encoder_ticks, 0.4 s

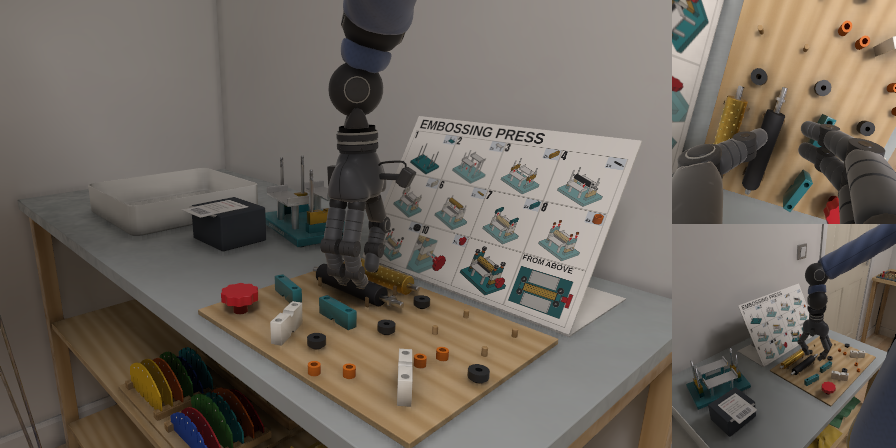R joints 80 53 -114 108 -64 -18 -59, 627 -364 74, 1 -6 -100, -93 -38 1, 42, tips 0 -33 176, 15 31 178, -15 31 178. Torso joints 911. Base. Camera 107 -975 389, 58 76 -29, 79 -61 0
2964,2650,750,3280,1324,1843,1381,42,0,-33,176,15,31,178,-15,31,178,911,0,0,2048

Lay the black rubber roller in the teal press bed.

2964,2629,761,3254,1300,1852,1553,42,0,-33,176,15,31,178,-15,31,178,911,0,0,2048
